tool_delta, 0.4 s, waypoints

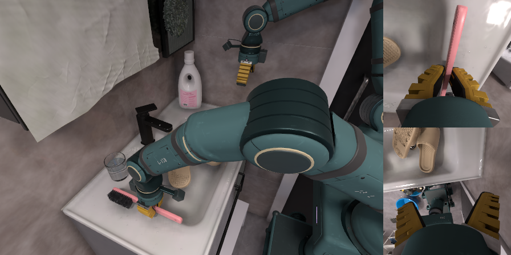R 192 335 715, 0 100 0, 42 0 91, 87. L -127 568 344, -5 100 3, -43 0 -90, 7. Camera 613, -1 62 79, 100 2 0

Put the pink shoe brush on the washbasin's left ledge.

R500500500 L466541518500499498494
